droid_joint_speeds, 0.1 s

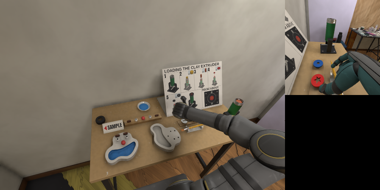R joints 95 51 83 125 -107 84 169, 399 -286 69, 49 -30 -82, -52 -85 0, 33, tips 13 8 105, 13 70 106, 5 37 62. Torso joints 455. Base. Camera 21 135 637, 74 -20 -64, -27 -96 0

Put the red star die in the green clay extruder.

[-0.25, 0.14, -0.31, -0.17, -0.18, -0.05, 0.07, 0.59, 0.000, 0.000, 0.000, 0.000, 0.000, 0.000, 0.000, 0.000, 0.000, 0.000, 0.000, 0.000, 0.00]
